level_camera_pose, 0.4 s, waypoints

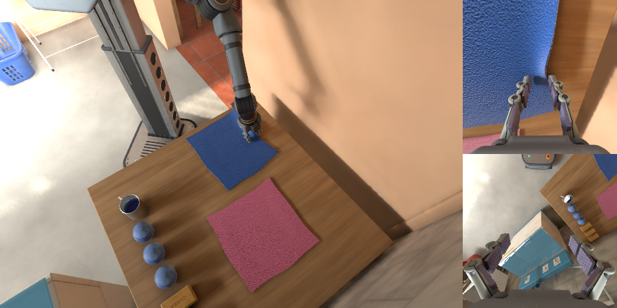R -614 330 321, 0 100 0, 98 0 -19, 106. L 46 908 608, 14 99 10, 79 -17 59, 34. Camera 1701, -4 87 50, 100 5 0
R347582330500600500598500481106 L511727402514599510579483559034

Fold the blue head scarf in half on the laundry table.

R346582330 L510725401514599511579483559000
